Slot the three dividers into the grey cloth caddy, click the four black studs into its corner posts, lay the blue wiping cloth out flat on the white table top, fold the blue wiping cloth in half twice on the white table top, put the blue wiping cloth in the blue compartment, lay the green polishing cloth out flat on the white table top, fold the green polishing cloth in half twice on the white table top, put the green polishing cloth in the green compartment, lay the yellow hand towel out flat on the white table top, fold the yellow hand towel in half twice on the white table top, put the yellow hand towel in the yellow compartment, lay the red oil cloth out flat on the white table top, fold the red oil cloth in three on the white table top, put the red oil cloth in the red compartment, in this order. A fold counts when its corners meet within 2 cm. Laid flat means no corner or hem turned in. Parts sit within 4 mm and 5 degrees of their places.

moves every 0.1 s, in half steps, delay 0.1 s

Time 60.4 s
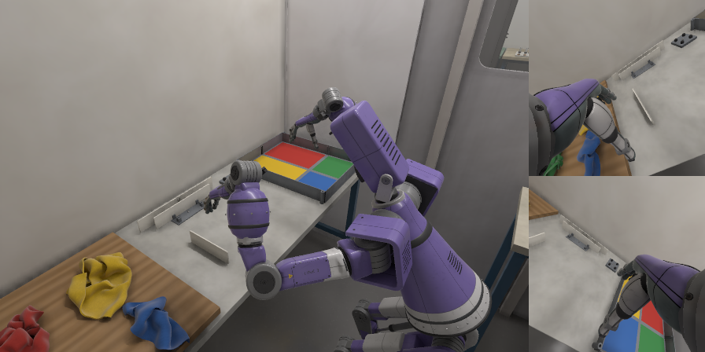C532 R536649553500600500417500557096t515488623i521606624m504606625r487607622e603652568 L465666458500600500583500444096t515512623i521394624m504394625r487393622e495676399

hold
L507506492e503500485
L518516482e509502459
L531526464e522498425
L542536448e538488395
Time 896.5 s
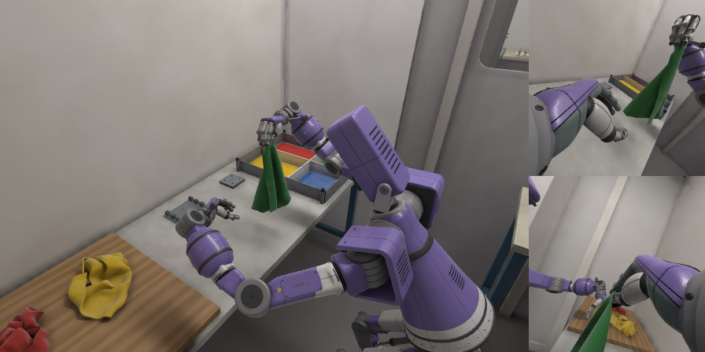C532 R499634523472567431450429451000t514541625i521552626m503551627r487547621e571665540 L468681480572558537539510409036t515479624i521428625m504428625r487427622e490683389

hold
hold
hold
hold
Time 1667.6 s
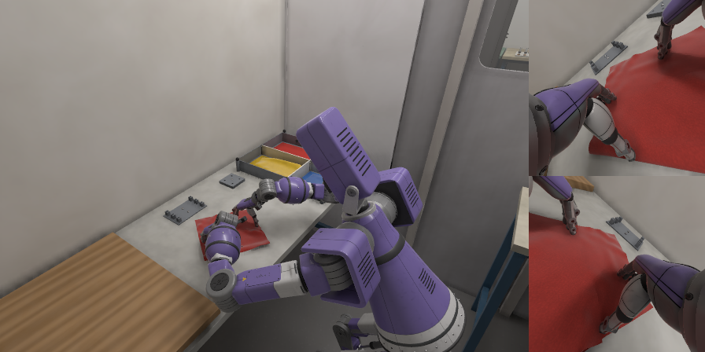C532 R473738535499600501410499543096t516492623i521605625m504607625r488607622e569702540 L445738498499600501569501428096t515512623i521395625m504394625r487393622e469693404

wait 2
R500502500500502500500 L498502500
R503504497500504500500 L498504500500504500500
R510506492500512500500 L495502503500514500500
R517506484500522500500 L491502506500522498500
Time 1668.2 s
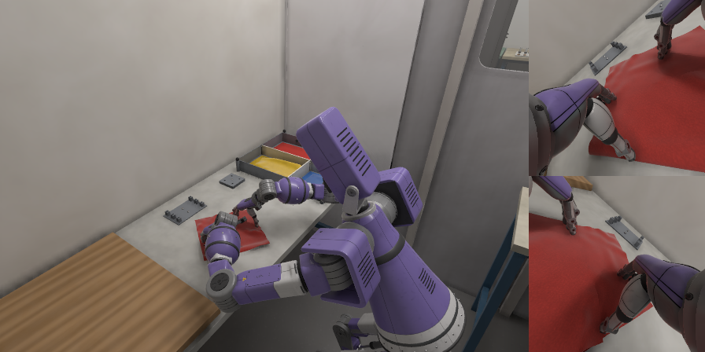C532 R473738535499600501411499546096t515492623i521605625m504607625r488607622e568703539 L445738498499600501567502426096t515512623i521395625m503393625r487393622e469693404

R520506477500526500500t501500500 L490502508500526498500m501500501
R521506477500528500500 L490502510500526500500
R520506479500526500500m501499501 L490502512500526500500
R520506479502526500500 L490502512500526500500
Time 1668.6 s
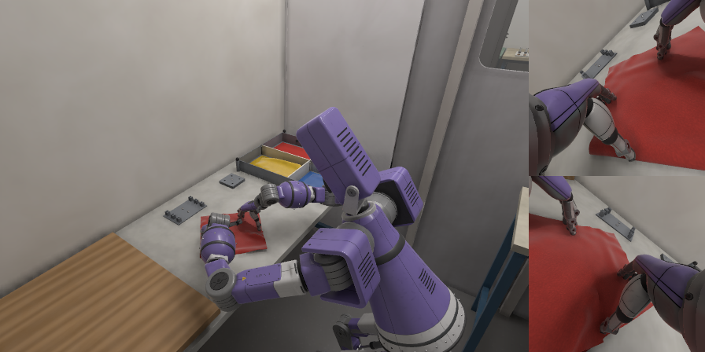C532 R478738530499600500421499562096t515492623i521605625m504608625r488607622e568705538 L443738500499600501552502414096t515512623i521395625m504393625r487393622e468692404

R520504477502528500500m501498501 L492502512500526500500m500501500
R521504473500528500500t502500500 L494504512500528498500
R519506473500528500500m500498500 L495504513500528498500
R517506476500526500500e484508485 L495504513500526500500
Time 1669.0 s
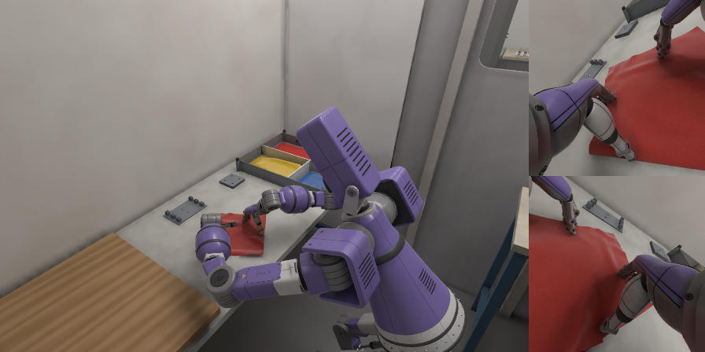C532 R482738525499600501435499576096t515492623i521605625m505607625r488607622e567708535 L442738502500600502533502406096t515512623i521395625m504394625r487393622e468691406

R515506474500526500500m499498500 L497502515498526500500
R514506472502528498500 L497502515498526498500
R514506470502528498500m499498501 L500502516498528498500
R516506472500528500500 L500502516500528500500
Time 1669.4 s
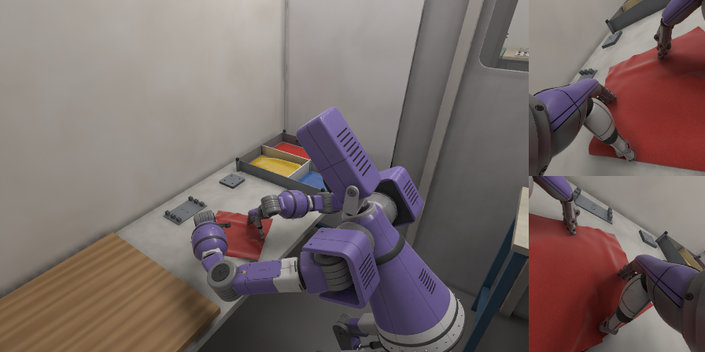C532 R485738520499600501452499588096t516492623i521605625m504606625r488607622e563710531 L441738505500600501514501401096t515513623i521395625m504394625r487393622e468691411

R512506471500528500500e476488493 L502502516500528500500
R508506472500528498500e466438522 L503500516498526500500
R505506478500524498500e467424528 L501500514498522500500
R506506488500518498500e477446515 L500500510500516500500
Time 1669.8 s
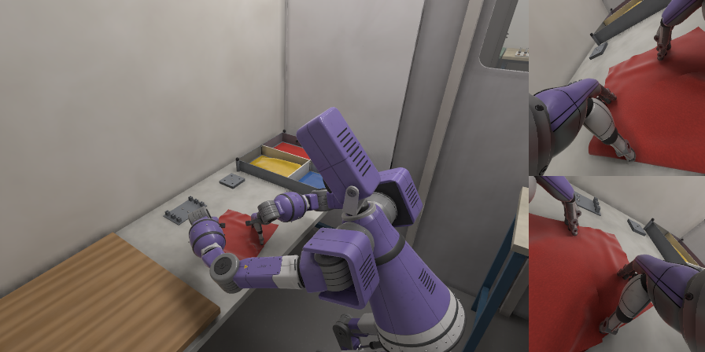C532 R487738514499600501470498595096t516492623i521605625m504607625r488607622e557706530 L441738509500600501494501400096t515513623i521395625m504394625r487393622e470691418

R505506493 L501500506500508500500m501500501
hold
hold
Rm500497500
hold
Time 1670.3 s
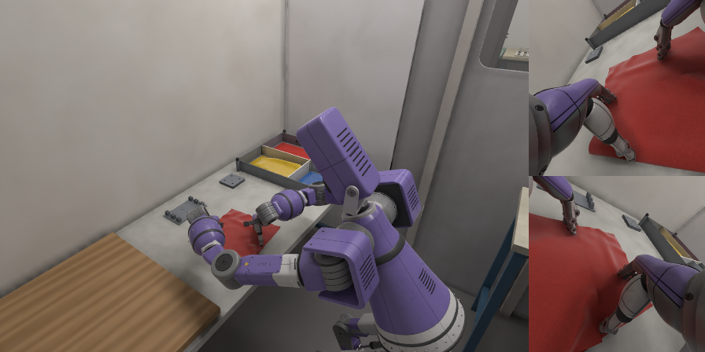C532 R488738513500600501476499597096t516492623i521605625m504606625r488607622e554699532 L442737510500600502488502401096t515513623i521395625m505394626r487393622e470690421

Rt500501500
Lm500500499
Rt499500500 L500504498
Lm499500499
L498502500
Rm501499501
hold
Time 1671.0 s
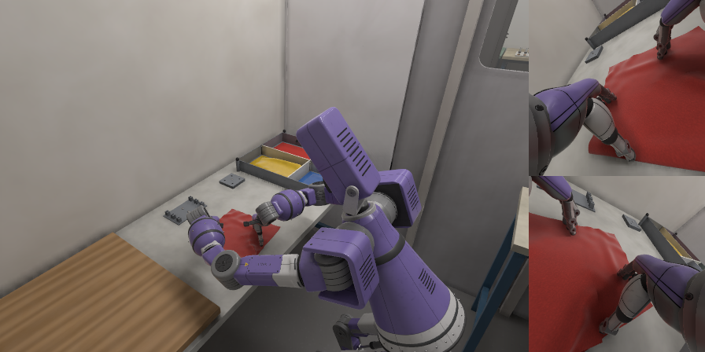C532 R488738513500600501476499597096t516491622i521605625m504606625r488607622e554699532 L441738510500600502488502401096t515513623i521395625m504393625r487393622e470690420

Rt499501500 Lm500501501
hold
hold
hold
Lm500501500
Rm500499500
hold
hold
hold
R500506500500500500500
hold
Rm500499501
hold
hold
Lm500502501
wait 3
L500502500
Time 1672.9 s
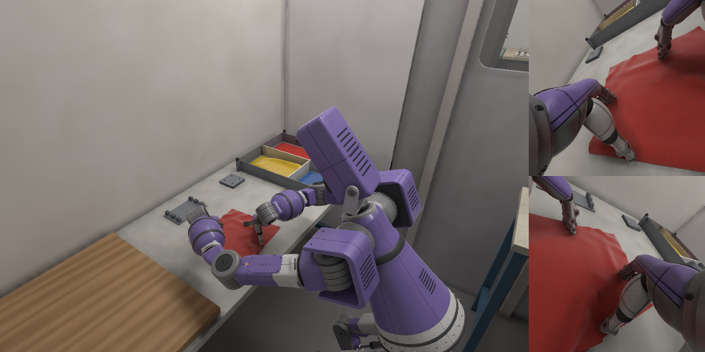C532 R488738513499600502476498597096t515492622i521605625m504606626r488607622e554699532 L441738510500600502488502401096t515513623i521395625m504394626r487393622e470690421

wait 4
Rm501500500
Lm500501500
hold
hold
Rm500499500
hold
hold
hold
R500494502e497482507 L500492500
R500480502e494468512 L500482500
R499466506500498500500t500499501e496458517 L500468498500498500500
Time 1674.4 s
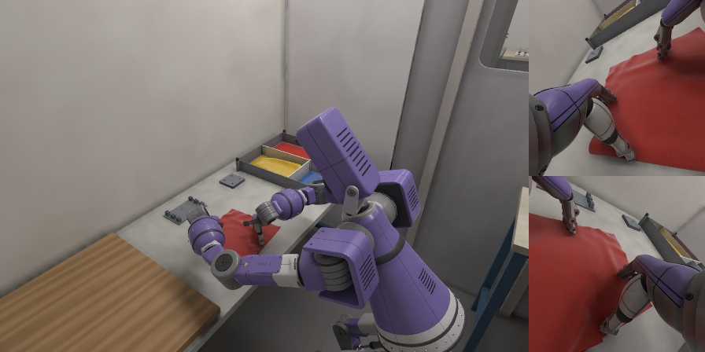C532 R488737513500600501476499597096t515492622i521605625m504606625r488607622e554697533 L441737510500600501488501401096t515513623i521395625m504394626r487393622e470690420

R499460513500492500500t500497501 L503464495500492500500m500499499
R497470521500482500500t500496501 L507474492500482500500
R494486530500472500500m500501500 L510486492500472500500m500499500e491490467
R494496536500468500500 L510494490500468500500
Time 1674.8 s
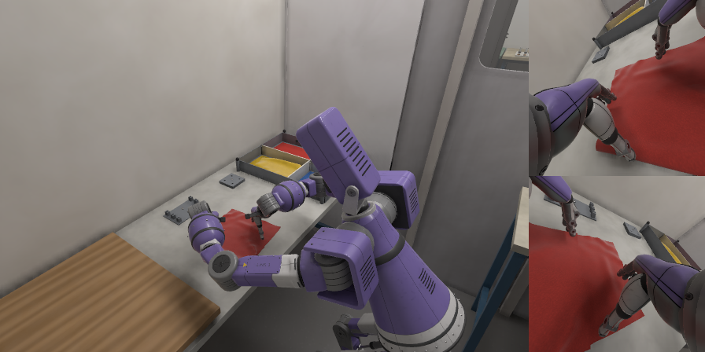C532 R487730516500600501467499594096t515488623i521605625m504606625r488607622e555690537 L442731508500600501498501400096t515513623i521395625m504394625r487393622e469687417

R497498542500466500500 L512496489500466500500
R497498542500466500500 L512498489500466498500
R496496538500466500500 L510496490500468498500
R493498534500466500500 L509498486500468500500
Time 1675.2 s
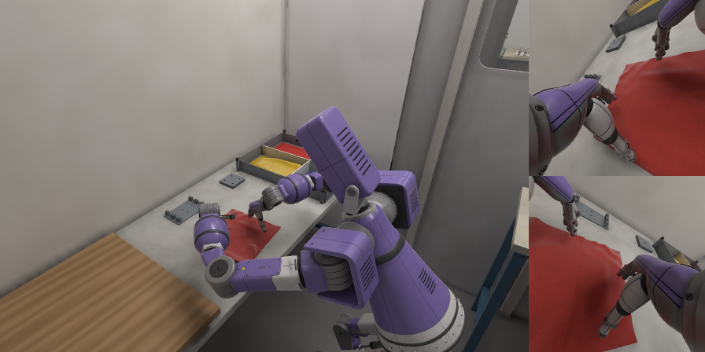C532 R486730525500600501444499583096t515488623i521605625m504607625r488607622e563687543 L445729506500600501523501403096t515513623i521395625m504393625r487393622e467686410

R488500529498468502500e531486520 L513500485500466500500
R485500526498468502500 L516500482500466500500
R484500522500468500500 L518500482500468500500
R484498522500468500500 L520500481500468498500e497498488
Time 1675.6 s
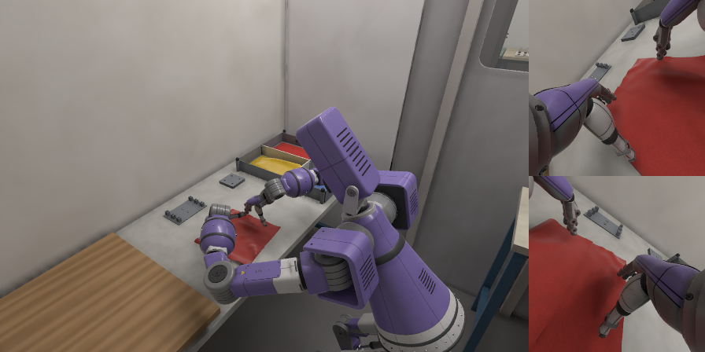C532 R484730531499600501425499566096t515488623i521605625m504607625r488607622e570685548 L448729503499600501547502412096t515513623i521395625m504393625r487393622e467687406

R482500522500466500500 L520500481500466498500
R482500518500468502500 L521500483500466500500
R481500515500468502500 L521502483500468500500
R479500515498468500500 L521502485500468500500
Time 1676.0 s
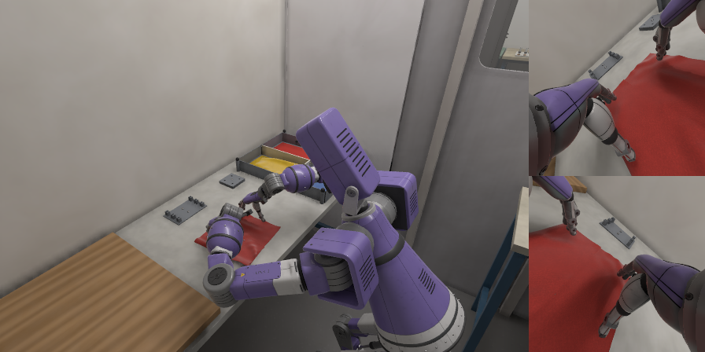C532 R479729535499600501411499545096t515488623i521605625m504607625r488607622e573684549 L452729498499600501568502427096t515513623i521395625m504394625r487393622e467688404

R479498515498468500500 L522500489498468500500
R478498511500466500500e494488499 L525500490498466500500
R479500509500468500500 L524500488500468498500
R477502507500468502500 L522500489500468498500
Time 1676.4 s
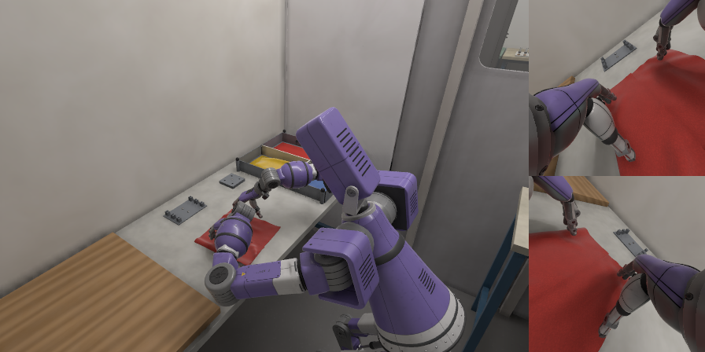C532 R475729538499600500402499521096t515488623i521605625m504607625r488607622e573682549 L457729496499600501584502446096t515513623i521395625m504394625r487393622e467690406

R475502506500468502500 L523502491498468500500
R473502506500466500500 L525504494498468500500
R472504504500466500500 L528506496500466500500e507506533
R474506502500466500500 L526508498500466500500
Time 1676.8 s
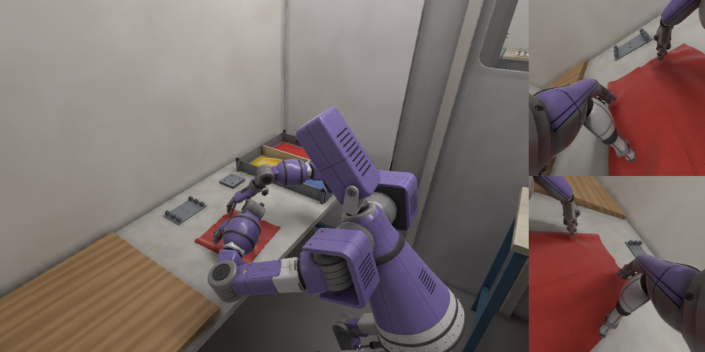C532 R469730539499600500400499496096t515488623i521605625m504607625r488607622e569682548 L463730494499600501595501468096t515513623i521395625m504394625r487393622e469692411

R474508502500466502500 L525508501498468500500
R474510502500468500500 L525508501498468500500
R476512501500468500500 L525508501500468500500e511504539
R479514498502474500500 L521512502500474498500e507496529
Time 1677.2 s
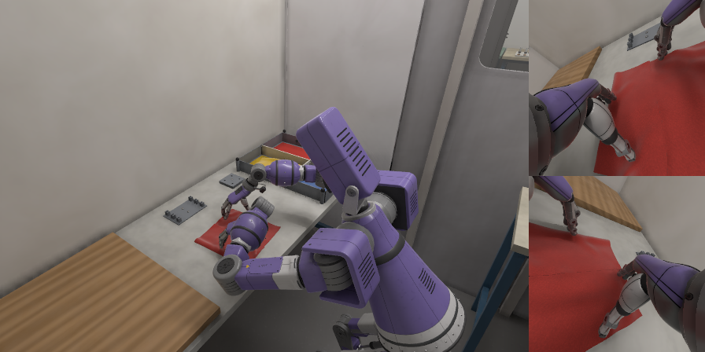C532 R463732540499600499404499472096t515488623i521605625m504607625r488607622e561683543 L468731494499600501600502493096t515513623i521395625m504394625r487393622e471694419

R485516499502482500500 L515514501498482500500
R492516500 L506516501e502496510
R498518500 L502518502500498500500e496492501
R498516502 L500516500
